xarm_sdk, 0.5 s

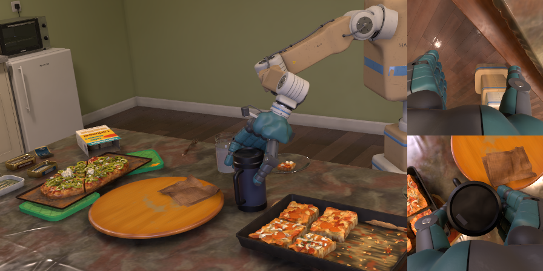R 461 -743 115, 13 -55 -83, -97 -22 0, 94, tips 0 -60 181, 43 60 183, 14 60 183, -14 60 183, -43 60 183. L 652 241 94, -2 0 -100, 0 -100 0, 156, tips 0 97 180, 43 -93 183, 14 -93 183, -14 -93 183, -43 -93 183. Camera 1952 -1021 728, -95 10 -31, 13 99 -9
right.set_servo_cartesian([461.4, -743.2, 115.4, -179.7, -34.3, -77.2])
right.set_gripper_position(512)
right.move_thumb(0.0, -59.9, 180.6)
right.move_index(42.7, 60.0, 183.5)
right.move_middle(14.2, 60.0, 183.5)
right.move_ring(-14.2, 60.0, 183.5)
right.move_little(-42.7, 60.0, 183.5)
left.set_servo_cartesian([651.9, 241.2, 94.1, -179.9, 1.1, 0.0])
left.set_gripper_position(850)
left.move_thumb(0.0, 96.6, 180.2)
left.move_index(42.7, -93.4, 183.4)
left.move_middle(14.2, -93.4, 183.4)
left.move_ring(-14.2, -93.4, 183.4)
left.move_little(-42.7, -93.4, 183.4)

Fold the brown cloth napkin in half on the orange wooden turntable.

right.set_gripper_position(419)
right.move_thumb(0.0, -45.8, 179.5)
right.move_index(42.7, 53.0, 183.5)
right.move_middle(14.2, 53.0, 183.5)
right.move_ring(-14.2, 53.0, 183.5)
right.move_little(-42.7, 53.0, 183.5)
left.set_servo_cartesian([652.0, 241.3, 94.0, -179.8, 1.2, 0.0])
